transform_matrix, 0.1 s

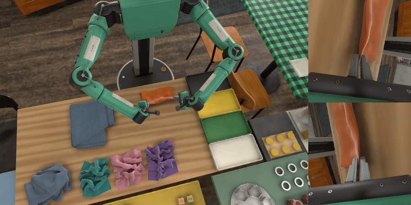R 500 -108 35, -60 34 -72, 77 0 -64, 5. L 498 87 34, -61 -34 -72, -76 0 65, 5. Base. Camera 1034 -239 1293, -39 13 -91, 25 97 3
right matrix: 0.221 0.771 -0.598 0.500 0.939 -0.003 0.343 -0.108 0.262 -0.637 -0.725 0.035; gripper: 0.005
left matrix: 0.220 -0.764 -0.607 0.498 -0.941 -0.002 -0.339 0.087 0.257 0.645 -0.719 0.034; gripper: 0.005
base: 0.000 0.000 0.000

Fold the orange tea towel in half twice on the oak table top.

right matrix: 0.221 0.772 -0.596 0.514 0.938 -0.002 0.345 -0.108 0.265 -0.636 -0.725 0.030
left matrix: 0.219 -0.766 -0.604 0.512 -0.941 -0.002 -0.338 0.086 0.257 0.643 -0.722 0.029
